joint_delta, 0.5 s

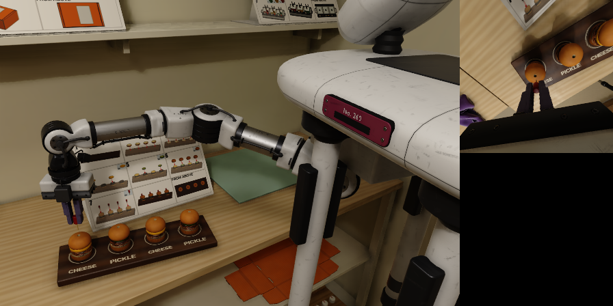R joints -44 103 -98 56 -74 91 -66, 442 632 140, -1 0 -100, -26 -97 0, 12. Torso joints 649. Base. Camera -354 518 673, 84 -32 -43, -35 -94 2

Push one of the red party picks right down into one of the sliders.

R497495497490497497492497
